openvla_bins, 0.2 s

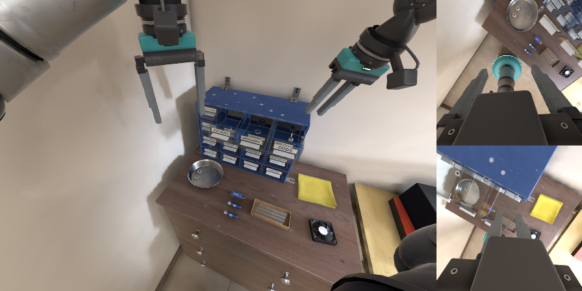R 248 -92 414, -17 50 85, 98 14 11, 23. L -79 -69 340, 0 74 67, 93 -24 27, 80. Camera 586, 0 -74 -67

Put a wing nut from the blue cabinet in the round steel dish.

126 130 139 123 148 132 72 128 128 128 128 128 128 255
